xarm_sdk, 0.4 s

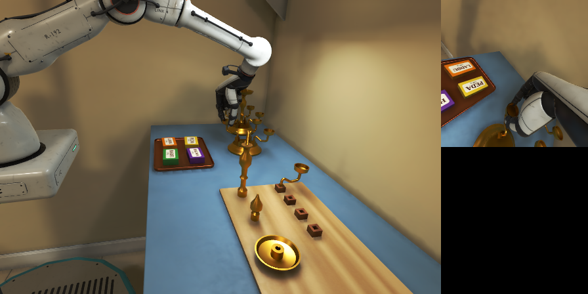R 713 223 106, 3 -2 -100, -27 96 -3, 18, tips 22 39 176, 22 91 178, 10 64 89, -14 61 79, -31 59 72. Base. Camera 393 -678 392, 29 87 -39, 95 -30 5
arm.set_servo_cartesian([713.3, 223.3, 106.0, -178.5, 1.6, -164.4])
arm.set_gripper_position(112)
arm.move_thumb(22.2, 38.6, 176.3)
arm.move_index(22.2, 91.3, 177.6)
arm.move_middle(9.5, 64.4, 88.7)
arm.move_ring(-14.1, 61.0, 79.0)
arm.move_little(-31.1, 59.4, 72.0)
base.move(0.0, 0.0, 0.0)

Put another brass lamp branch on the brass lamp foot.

arm.set_servo_cartesian([713.5, 223.2, 105.0, -178.5, 1.5, -164.4])
arm.set_gripper_position(139)
arm.move_thumb(22.0, 35.2, 176.4)
arm.move_index(22.1, 94.1, 178.0)
arm.move_ring(-14.3, 61.4, 78.7)
arm.move_little(-30.4, 59.0, 72.5)
base.move(0.0, 0.1, 0.0)
